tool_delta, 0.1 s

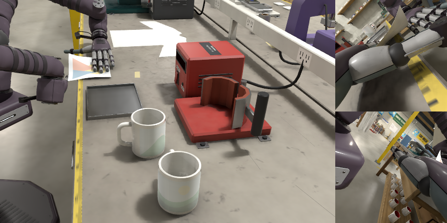R -397 590 1053, -11 89 44, -22 -46 86, 32, tips 61 118 82, 27 160 110, 4 170 117, -18 161 111, -42 137 96. L -262 541 1214, 8 94 -33, -18 34 92, 114, tips 139 3 33, 27 -160 109, 4 -172 115, -18 -161 112, -41 -136 96. Camera 1366, 1 50 87, 100 -3 0

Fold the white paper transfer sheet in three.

R485497492500501498500t500500500i500500500m500500500r500500500l499499500 L501501501498500500500t500500500i500500501m500501501r500499499l500499499
